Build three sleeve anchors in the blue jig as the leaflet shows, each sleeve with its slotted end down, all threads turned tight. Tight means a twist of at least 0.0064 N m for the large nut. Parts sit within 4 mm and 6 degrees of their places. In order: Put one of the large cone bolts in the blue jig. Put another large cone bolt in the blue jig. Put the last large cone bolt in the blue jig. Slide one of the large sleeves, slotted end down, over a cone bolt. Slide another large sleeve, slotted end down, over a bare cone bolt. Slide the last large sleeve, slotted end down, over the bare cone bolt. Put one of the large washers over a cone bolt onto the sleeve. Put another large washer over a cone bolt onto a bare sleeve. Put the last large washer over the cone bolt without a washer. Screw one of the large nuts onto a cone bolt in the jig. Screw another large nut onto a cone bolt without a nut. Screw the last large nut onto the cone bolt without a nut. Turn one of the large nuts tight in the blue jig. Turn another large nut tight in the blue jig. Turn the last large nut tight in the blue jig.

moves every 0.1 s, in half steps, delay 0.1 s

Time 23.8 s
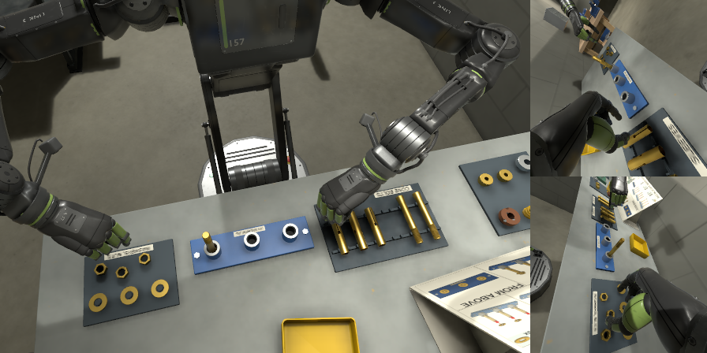C562 R424665303500600500596500471034t515513624i515580626m506543574r490540566l479539560e368613374 L543670319507597478597499526014t515474624i515433625m506457574r490460566l479461559e614621388

L598500505537502510500
L600498505535502509500
L602496503535502509500
L600498505536502507500
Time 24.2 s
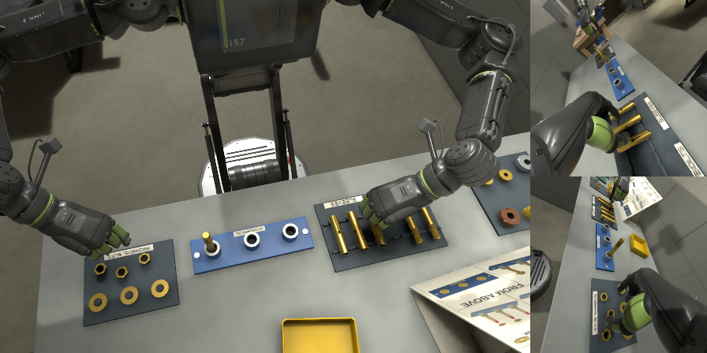C562 R424665303500600500596500471034t515513624i515580626m506543574r490540566l479539560e368613374 L564670321499600505597500524014t515474624i515433625m506457574r490460566l479461559e616620391

L595504506534502506500e480494465
L583512505530502506500e475496459
L558526503521502504500
L529544503
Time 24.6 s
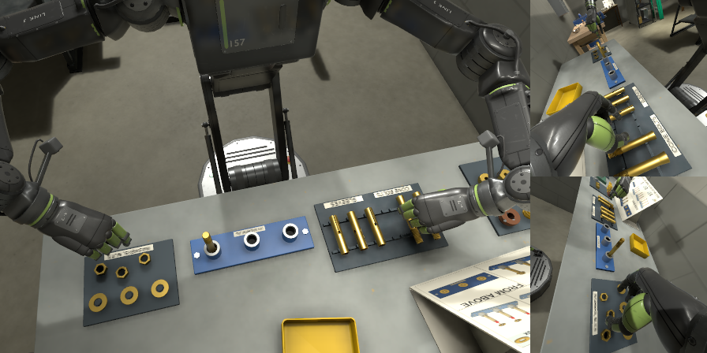C562 R424665303500600500596500471034t515513624i515580626m506543574r490540566l479539560e368613374 L584671322493596528597500523014t515474624i515433625m506457574r490460566l479461559e612620385

L511546502504502498500
hold
L499504502
hold
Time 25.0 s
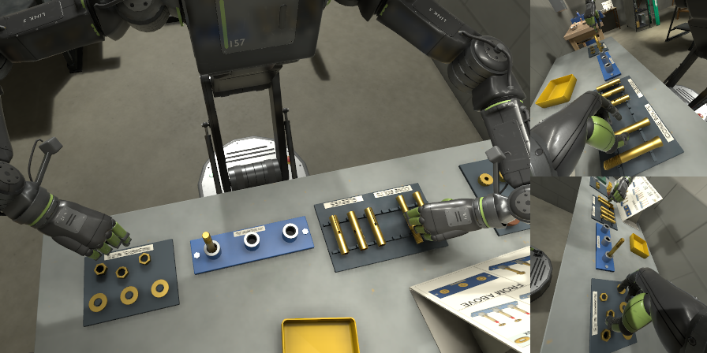C562 R424665303500600500596500471034t515513624i515580626m506543574r490540566l479539560e367613374 L588679322492594533598500522014t515474624i515433625m506457574r490460566l479461559e609623381

hold
L500518500
L499538497
L499542497
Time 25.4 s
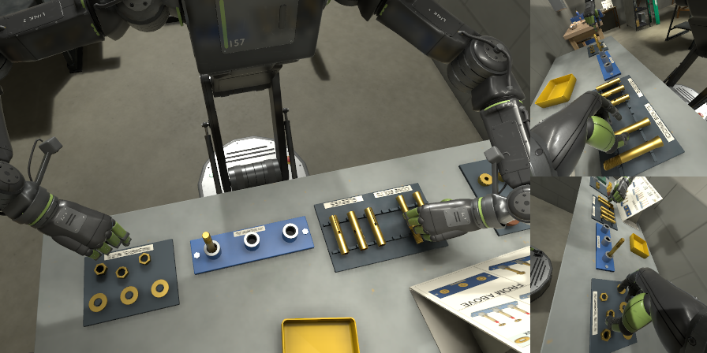C562 R424665303500600500596500471034t515513624i515580626m506543574r490540566l479539560e368613374 L588680322493594533598500522014t515474624i515433625m506457574r490460566l479461559e609624381

L501530498
L501514503
hold
L501498503
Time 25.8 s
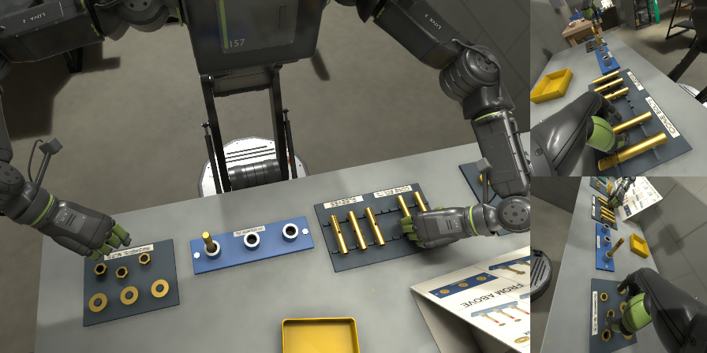C562 R424665303500600500596500471034t515513624i515580626m506543574r490540566l479539560e368613374 L588688321493594533598500522014t515474624i515433625m506457574r490460566l479461559e606627379

hold
Lt500495500i500504500
hold
Lt500495500i500504500
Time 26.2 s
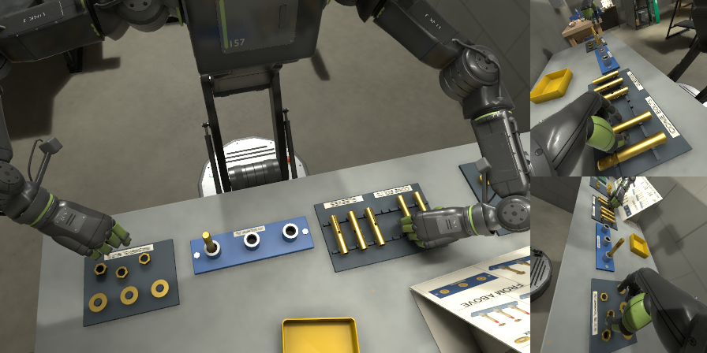C562 R424665303500600500596500471034t515513624i515580626m506543574r490540566l479539560e368613374 L588688321493594533598500522011t515471625i515435625m506457574r490460566l479461559e606627379

Lt499495500i500505500
Lt499495500i500505500
Lt499500500i500505500
Lt500498499i500502499
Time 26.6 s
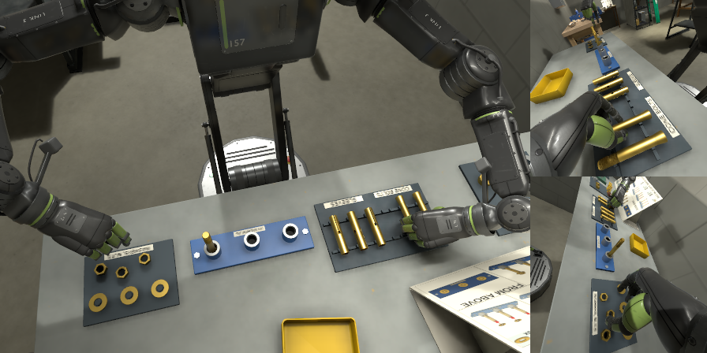C562 R424665303500600500596500471034t515513624i515580626m506543574r490540566l479539560e368613374 L588687321493594533598500522005t515468625i515439626m506456574r490460566l479461559e606627379

Lt501493498i501505498m500500499r500500499
Lt501488497i501509497m500500497r500500497l500500497
Lt501487496i502511497l501500497
Lm500500497r500500497
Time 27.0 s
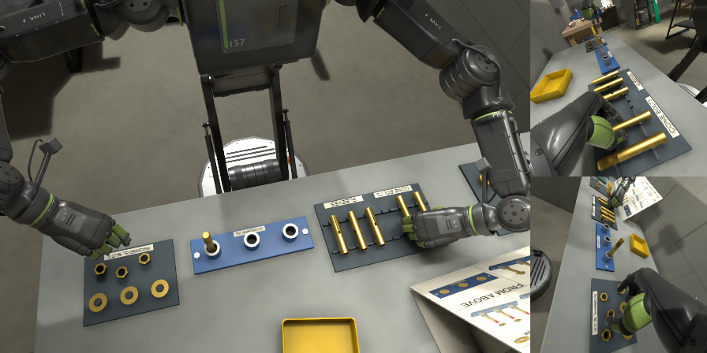C562 R424665303500600500596500471034t515513624i515580626m506543574r490540566l479539560e368613374 L588688321493594533598500522003t515467625i516441625m506456572r490460564l478461558e606627379

L501498503m500500497r500500497l501499498
Lm500500497l500500498
Lm500500497r500500497l500500498
Lm500500497l500500498
L501496503m500500497r500499497l500499498
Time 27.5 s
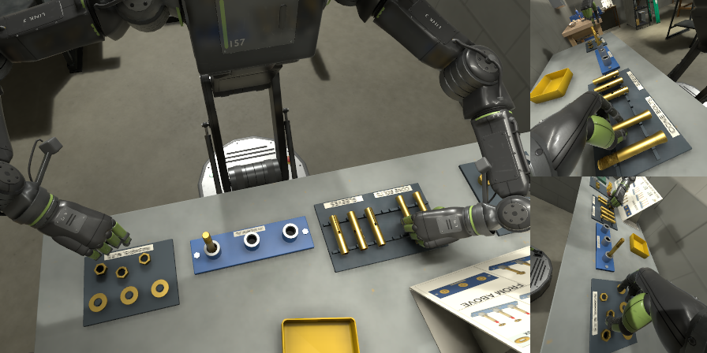C562 R424665303500600500596500471034t515513624i515580626m506543574r490540566l479539560e368613374 L588688321493594533598500522003t515466624i516441626m506456568r490460560l479460555e606627379

L499486502
L499470502m500500497r500499498l500499498
L498446503491500499500
L494432506485500497500e535464533
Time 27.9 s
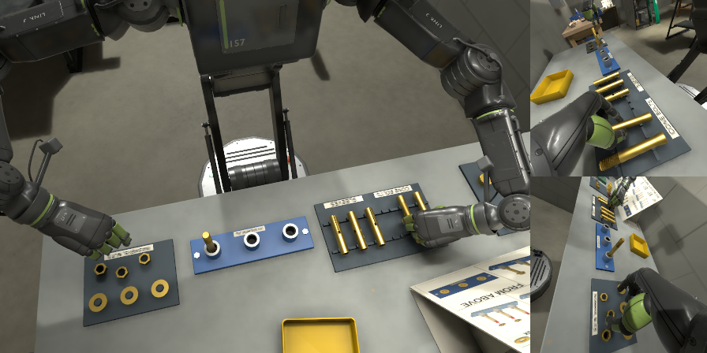C562 R424665303500600500596500471034t515513624i515580626m506543574r490540566l479539560e367613374 L588685321493594533598500522002t515466624i516440626m507456565r490459558l478459552e607626380

L479434503477500494500t502489497i502512496m500499499r499499499l500499499
L457448500474498492500
L433466499470498492500
L420478497465498491500
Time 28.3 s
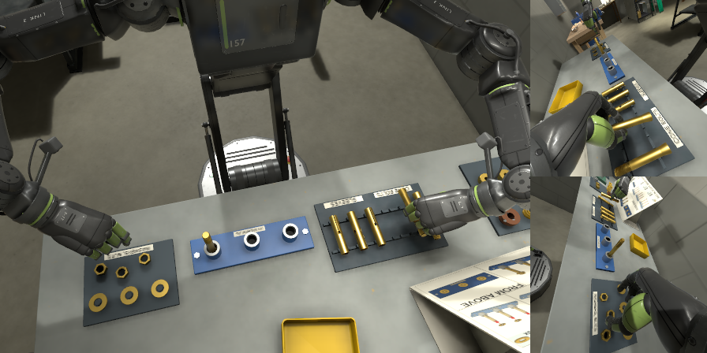C562 R424665303500600500596500471034t515513624i515580626m506543574r490540566l479539560e367613374 L583673321497598518597499522003t515466624i516440626m507455563r490458556l478458551e615620388

L417486498462498492500
L417484498462498492500
L419484499464498493500e506494509
L417484498462498492500e500492500
